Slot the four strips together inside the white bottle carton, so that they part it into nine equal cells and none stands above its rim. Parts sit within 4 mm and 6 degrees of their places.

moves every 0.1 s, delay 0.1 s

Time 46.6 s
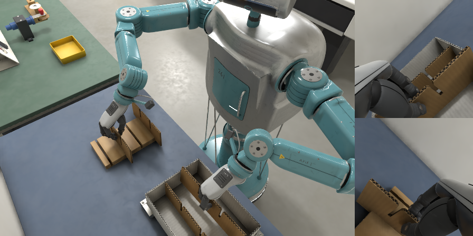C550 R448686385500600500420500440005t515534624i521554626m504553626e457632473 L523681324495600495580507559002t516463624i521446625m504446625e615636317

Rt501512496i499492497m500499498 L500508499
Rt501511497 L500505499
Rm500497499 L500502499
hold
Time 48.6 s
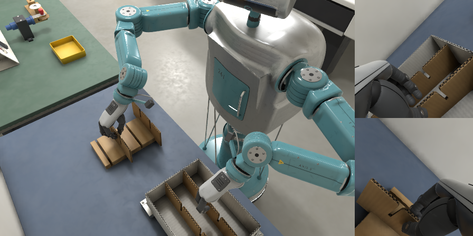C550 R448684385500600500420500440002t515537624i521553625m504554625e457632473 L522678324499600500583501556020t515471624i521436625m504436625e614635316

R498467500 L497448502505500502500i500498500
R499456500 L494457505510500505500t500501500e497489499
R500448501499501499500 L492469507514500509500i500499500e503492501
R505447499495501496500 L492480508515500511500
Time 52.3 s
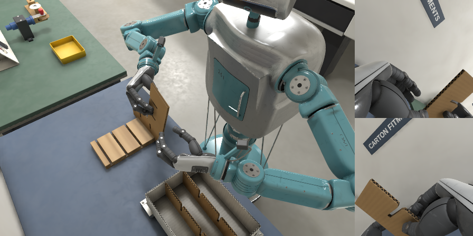C550 R483636372551522417415500448002t515537624i520553625m504554625e457654488 L494641355448492585585500552024t515472624i521433625m504434625e610653318

L488494520t500499500i499500500m501500500e483490494
L492495513t500495499i499504499m500502499e488492496
L497498506t500499500i500502500m500501500
Lt500496499i500504500m500502500
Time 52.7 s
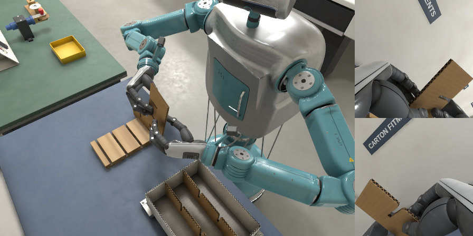C550 R483636372551522417415500448002t515537624i520553625m504554625e457654488 L490639361448492585585500552019t515469624i521436625m504435625e605651316

Lt501493498i500505499m500503499
Lt500498500i500503500m500503500
Lt500499501i500503500m500504500
Li500503501m500503501
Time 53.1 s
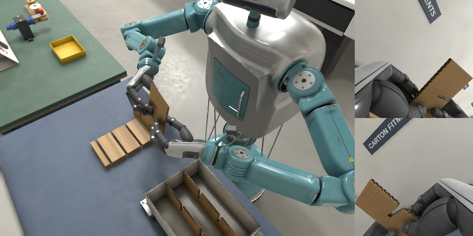C550 R483636372551522417415500447002t515537624i520553625m504554625e457654488 L490639361448492585585500552011t516466624i521440625m504439625e605650316

Lt499498501i500504501m500504501
Lt500496500i500505500m500504500
Lt500495500i500506500m500505500
Lt500495500i500506500m500506500
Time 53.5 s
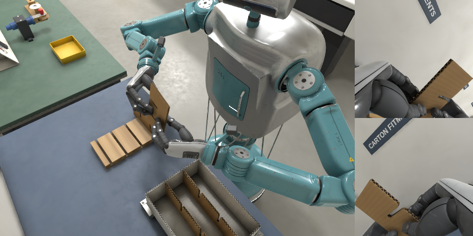C550 R483636372551522417415500447002t515537624i520553625m504554625e457654488 L490639361448492585585500552005t515464625i521444626m504443625e605650316

Lt500499500i500503499m500501500
Lt500495498i500505498m500501499
Lt501489496i500505497m500501498
Lt502485495i500505497m500503498
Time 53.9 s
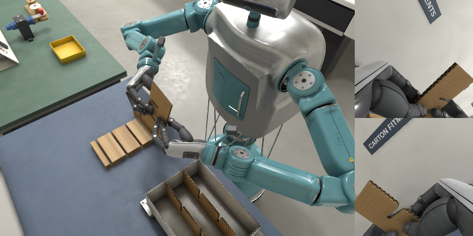C550 R483636372551522417415500447002t514537624i520553625m504555625e457654488 L490639361448492585585500552003t515465625i521449626m504446625e605650316

Li499504498m500502499
Lt501487496i499504498
Li499504498
hold
Rt502509498m500496498
hold
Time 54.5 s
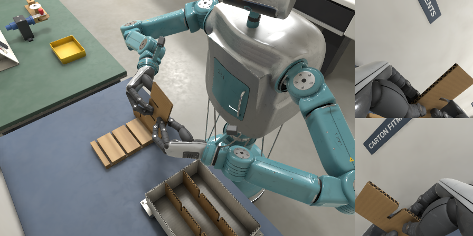C550 R483636372551522417415500447002t514537624i520553625m504555625e457654488 L490639361448492585585500552002t514464625i520449626m504446625e605650316

hold
hold
L499500501
L499500502
hold
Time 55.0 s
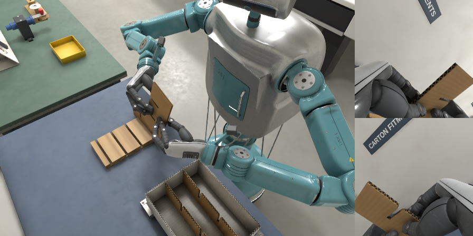C550 R483636372551522417415500448002t514537624i520553625m504555625e457654488 L490639361448492585585500552002t514464625i520449626m504446625e605650316

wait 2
Rt502505499i500497499m500498499
R500500500t500501500i500499500m500499500
R500499501t500499500i500501500m500501500 Lt503487496i500504498
R499498502t500499500i500502500m500502500 L500501500
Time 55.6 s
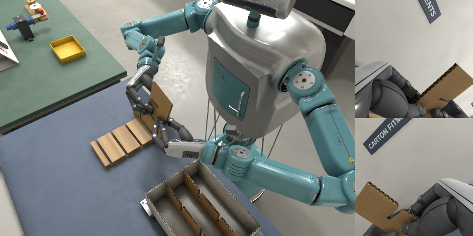C550 R483636372551522417415500447004t514535625i521553625m504555626e457654488 L490639362448492585585500552002t514464625i520449626m504446625e605650316

R495497507t500498500i500503500m500503500 L504502493
R490497514501500501500t500498500i500503500m500503500 L508504485499501500500e512513505
R486499523505500503500t501493499i500509500m500508500 L512505478494503501500e513521508
R485502528509500506500t501492500i500511500m500509500 L512506475488506502500
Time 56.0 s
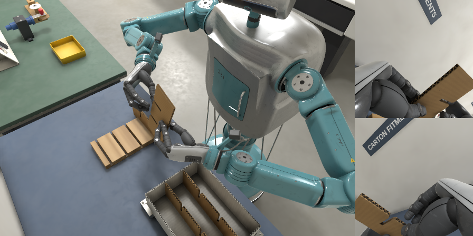C550 R479635378551526418415500448012t514532625i521558625m504560625e456650495 L493640357450495586586503551002t515464625i521449626m504446625e609655318

R488507523513499509500t501494500 L510505477484508503500
R493511516515499510500 L508502484483508504500
R496513511516499511500 L506500489484508504500
R498513509516499511500 L504500491484509504500
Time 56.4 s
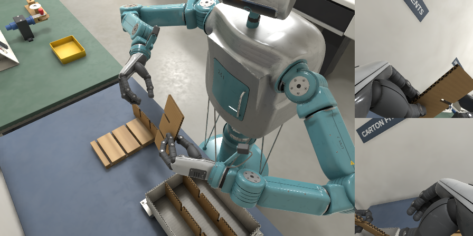C550 R476640386546548425415499447026t515526625i521567625m504567625e455641501 L497642349459513590591517539002t515464625i521449626m504446625e608659319

R499513508516499511500 L503500492483509504500
R500514507516499511500e499479493 L503501492483508504500
R500514506516499510500 L504501493483508503500
R499514506516499510500 L504501493483508503500
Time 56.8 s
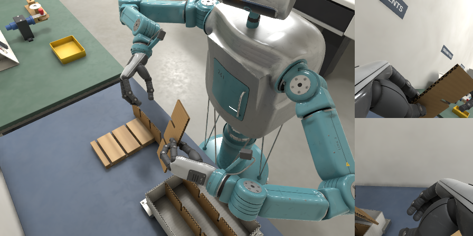C550 R475647389538570440416498445026t515526625i521567625m504567625e455633499 L499643346469533589593530521002t515464625i521449626m504446625e603659318

R499515506516499511500 L503501494483509503500
R500515506516499511500 L503501494483509504500
R500514506516499511500 L504501493483508504500
R499514507516499511500 L504500493484508503500
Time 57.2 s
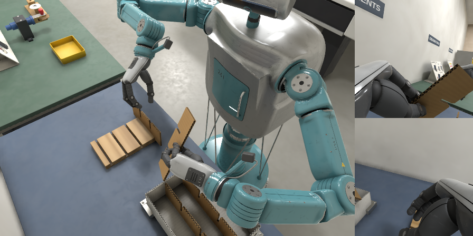C550 R474654393527587458417498444026t515526625i521567625m504567625e455628494 L501645343477553582593538501002t515464625i521449626m504446625e598657317

R498514507516499511500 L504500493484508503500
R499515507516499510500 L504500494483509503500
R500518507516499510500 L505501494483509504500
R500520508516499511500 L505501493483508504500
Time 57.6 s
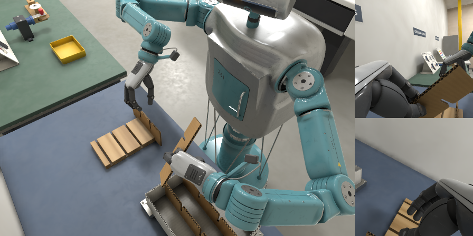C550 R473661397514597480419499442026t515526625i521567625m504567625e455623487 L503645340484570569590540481002t515464625i521449626m504446625e593655316

R498524509515499511500 L505501494483508503500
R497526510513499509500 L505501495483508503500
R497524511509499506500 L504501495483509503500
R498518509505500503500 L504502495483509504500e494490498
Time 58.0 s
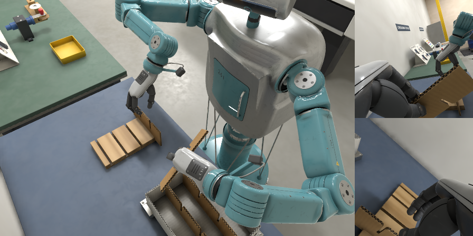C550 R472671401501600498419500441026t515526625i521567625m504567625e456623482 L505647337487584552584537461002t515464625i521449626m504446625e589652315

R499510506 L504501495483508504500
L505501495483508503500
L504502494484508503500
L504503494484508504500
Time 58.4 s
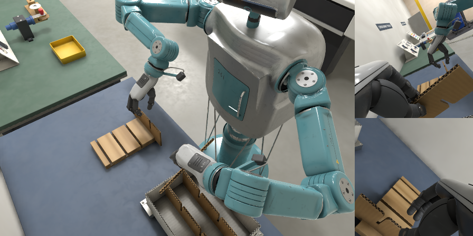C550 R472673403500600500419500441026t515526625i521567625m504567625e456624482 L507648334487594532576530443002t515464625i521449626m504446625e587648315

L505503494483509504500
L505502494483509503500
L505503494483508503500
L505506494483508503500
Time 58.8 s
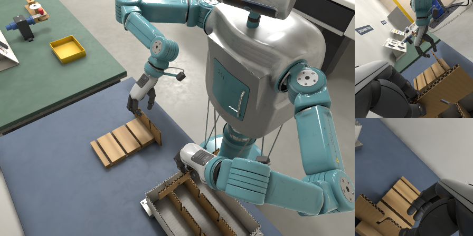C550 R472673403500600500419500441026t515526625i521567625m504567625e456624482 L508649330485598510567518428002t515464625i521449626m504446625e587646315

L506512494484508503500i500503498m500501500
L505518495486507503500t503486496i500503498
L504521497491505502500
L502519499495502501500
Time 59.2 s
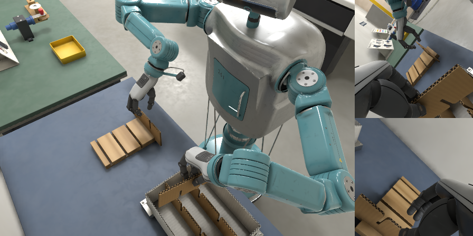C550 R472673403500600500419500441026t515526625i521567625m504567625e456624482 L510656327481598493559505419002t515464625i521449626m504445626e590647315

L501511499
hold
L500500500
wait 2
R500506500t500501500 L499502501500496499500
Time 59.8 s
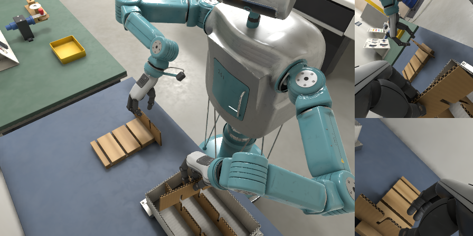C550 R472673403500600500419500441026t515526625i521567625m504567625e456624482 L511659327480598491559504419002t515464625i521449626m504445626e592648315

R500514501t500503500i501498500m500498500 L498504502500492499500
R500522501500499500500t500506499i500498500 L498505503501491498500
R499526500t500503500i500498500m500498500 L499505502501491498500
R499523499t500503500 L499506501500494499500
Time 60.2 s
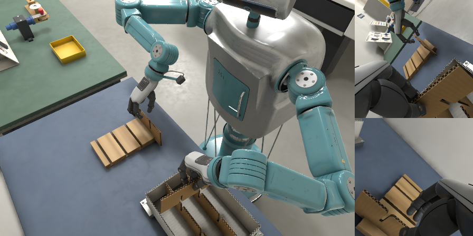C550 R472678403500600500419500441022t515529624i521565625m504565625e455627482 L510660328483598490566504425002t515464625i521449626m504445626e593648315

R500516499t501506499i500496499m501498499 L500508501
R500508500t500504500i500495500m500495500 L500508502
R500503500t500504500m500495500 L500509502
Ri500497500m500496500 L501507501
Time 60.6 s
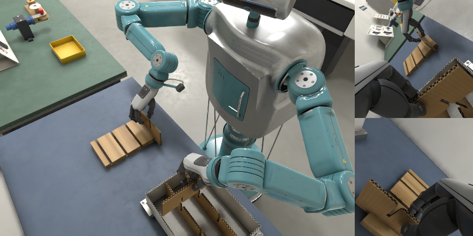C550 R471686403500600500420500440012t516534624i521561625m504562625e455631482 L510663328485598489570503428002t515464625i521448626m504445626e594649315

Rt500503500i500495500m500495500 L503506501t504486495i500504498m501502498
Rt500504500m500495500 L502508501
Ri500496500m500495500 L500510500501500499500
Rt500499500i500495500m500497500 L498513499502500498500
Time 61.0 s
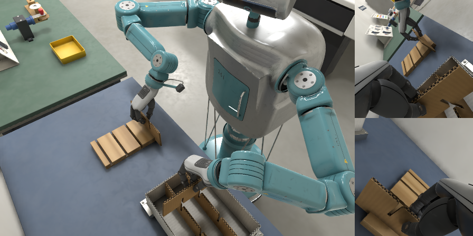C550 R471686403500600500420500440004t515537625i521556625m504556626e455631482 L511667329485598489570503428002t515464625i521449626m505445625e596650315

Rt500502499i500499499m500499499 L496515498502500497500
Rt500507498i500497499m500499499 L496516498502500497500e497503501
Rt501512496i500496498m500498499 L497515498502500498500
Ri500494498m500497499 L499509499501500499500
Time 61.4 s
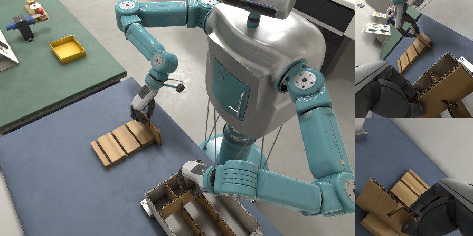C550 R471686403500600500420500440003t515537624i521555625m504555625e455631482 L509672328488599492570502428002t515464625i522449626m505445625e595652316

Rm501496498 L500504499
hold
hold
hold
hold
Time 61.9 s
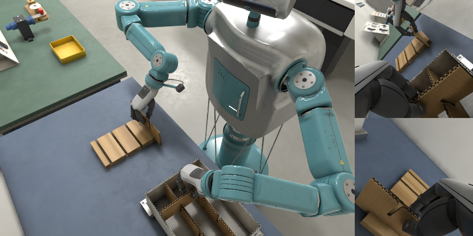C550 R471686403500600500420500440002t516538624i522555625m505555625e455631482 L509675328489599493570502428002t515464625i522449626m505445625e595652316

L501500499500499499500
L501500498500497499500
L501501498
L500502499
L500504500
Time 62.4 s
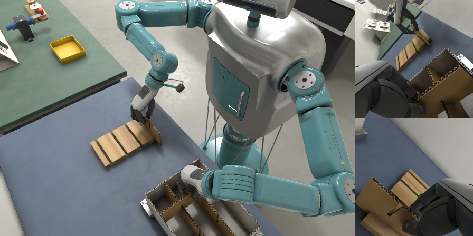C550 R471686403500600500420500440002t516538624i522555625m505555625e455631482 L510675327490599492572502430002t515463625i522449626m505445625e595652316

L500506500
L500509500
L499512500
L499514500
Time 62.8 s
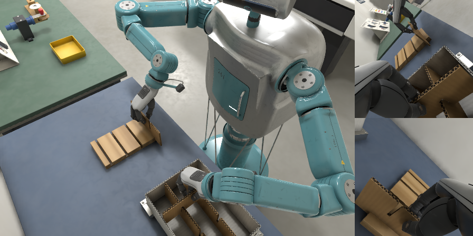C550 R471686403500600500420500440002t516538624i522555625m505555625e455631482 L510678327490599492572502430002t516463625i522449626m505445625e596653316

L500515500
L500513500
L500511500
L500507500
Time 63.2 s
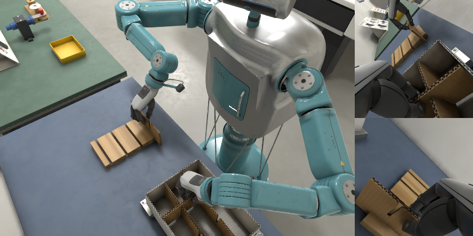C550 R471686403500600500420500440002t516538624i522555625m505555625e455631482 L510683327490599492572502430002t516464625i522449626m505445625e597655316

L501505500
hold
hold
hold
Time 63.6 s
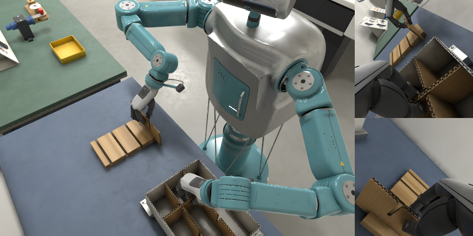C550 R471686403500600500420500440002t516538624i522555625m505555625e455631482 L510685327490599492572502430002t516463625i522449626m505445625e598655317

hold
hold
hold
L500500499
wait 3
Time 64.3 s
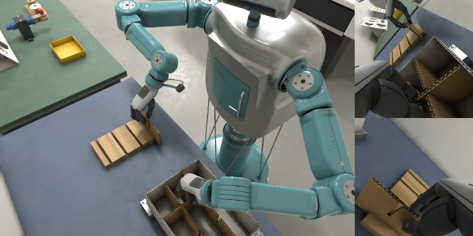C550 R471686403500600500420500440002t516538624i522555625m505555625e455631482 L510685327490599492572502430002t516463625i522448626m505445625e598655317

Li499504498m499502500
Lt502493498i499502499m500501500
Rt502510497i499493497 L500500501t501500500i500499500m501500500
L500499501t500501500m501499500
L500498500t500501500i501498501m500498500
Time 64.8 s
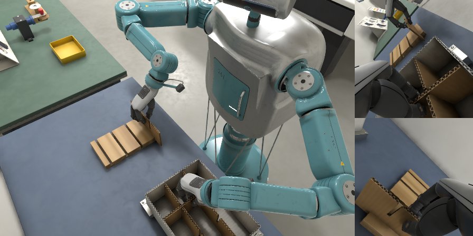C550 R471686403500600500420500440002t516538624i521555625m505555625e455631482 L510685327490599492572502430005t515466625i521449626m505444625e598655317

L500493499t500501500i500496501m500497500
L500485499t501501499i500494501m500497499
L500473499t500507499i500488500m500491500
L499459499t500509499i500480499m499490500
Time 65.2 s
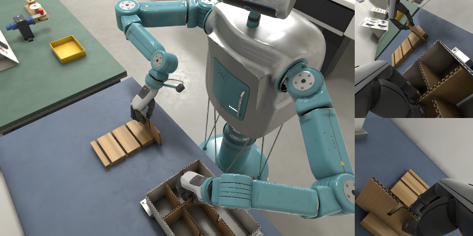C550 R471686403500600500420500440002t516538624i521555625m505555625e455631482 L510679327490599492572502430012t515468624i521444627m505439625e596654316

R500496500 L498451499502499500500t500506500i500487498m499493501
R500490500 L498451502506497499500t500502500i500494499
R500481500 L498458504510494498500
R500473499 L496469505514492498500i500501500
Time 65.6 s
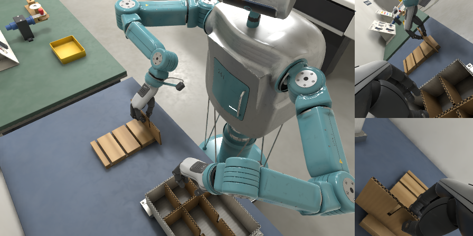C550 R471682403500600500420500440002t516538624i521555625m505555625e455629482 L509660328491600500575506434027t515474624i521431625m504432626e590648315

R500463499 L496480506516491498500
R499453499 L496488506517490498500e501498499
R500449498498500498500 L496492506517490498500
R502451495493500495500e503478510 L496493506517490498500
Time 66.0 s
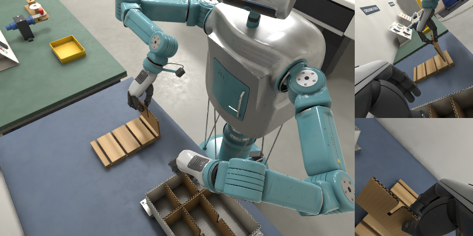C550 R471664402501600499420500440002t516538624i521555625m505555625e456620483 L507653331493597522583518448027t515474624i521432625m504432626e589647315

R504460492488501492500 L495494506517490499500
R505471490485501490500 L496496505517490499500
R505481488484501489500 L496497504517491498500t500501500m500499500
R504487487484501489500 L496496504517491498500
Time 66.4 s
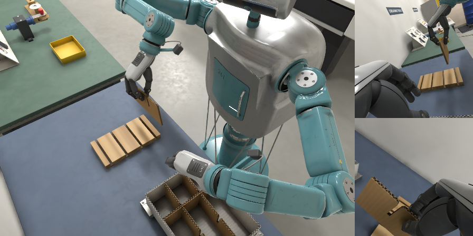C550 R473651398512598482419499441002t516538624i521555625m505555625e457617487 L506651334491591541589526463027t515474624i521432625m504432626e591649315

R504491488484501489500 L496495505517490498500
R504493489483501488500 L496495506517490498500
R504494489483501488500 L496496507517490498500i500499500
R503494489483501489500 L497496506517490498500
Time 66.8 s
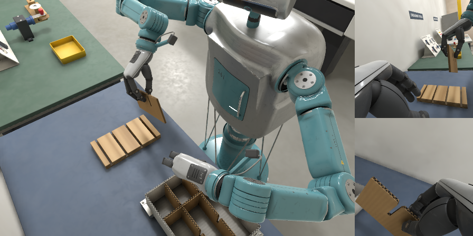C550 R476647392527587460418499443002t516538624i521555625m505555625e455622491 L504648337487578561594529483028t515475624i521432625m504431626e594651315

R503494488483501489500 L498496505517490499500
R505495487484501489500 L498497506517491499500
R505495487484501489500 L497497507517491498500t500501500
R504496487483501489500 L496496506517490498500
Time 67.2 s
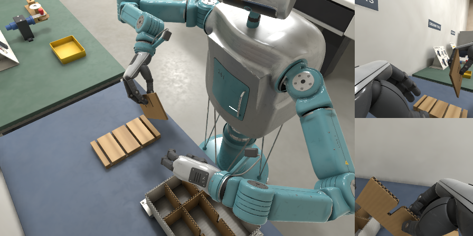C550 R478643386540568438417499444002t516538624i521555625m505555625e454633495 L502646340478560577596528506029t515475624i521431625m504431626e600654316

R504496487483501489500 L496496506517490498500
R506496486483501488500 L497496506517490498500
R506496486483501488500 L498497506517490498500m500499500
R505496486484501489500 L498497507517491499500
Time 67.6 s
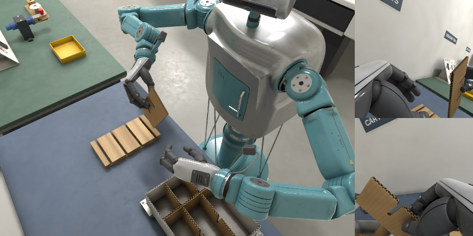C550 R481641379548544424416499446002t516538624i521555625m505555625e455644494 L500643343467540586594521526030t515476624i521431625m504431626e606655317

R505495486484501489500 L497497507517491499500
R505496486484501489500 L496497508517490498500
R505497488485501490500 L496496508517490498500i500499500
R504497490488501492500 L497496508517491498500
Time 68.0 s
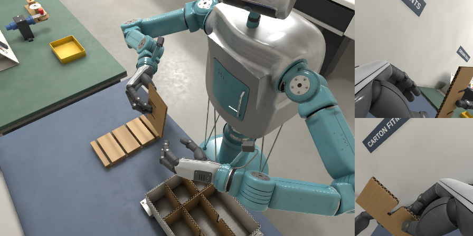C550 R482638374552521417415500447002t516538624i521555625m505555625e457654491 L499642346457522588590512541030t515476624i521431625m504430626e610654318

R502498493492501495500 L498497507515492499500
L499498506511493499500
L499498504507496499500
hold
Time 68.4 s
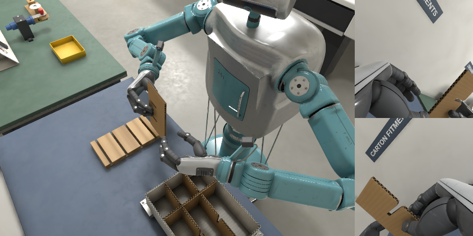C550 R483637372552510415415500448002t516538624i521555625m505555625e460663488 L498639349448506585585501552031t515476624i521430625m504430626e614651319

L500500500501500500500
hold
hold
L495499508m500501500
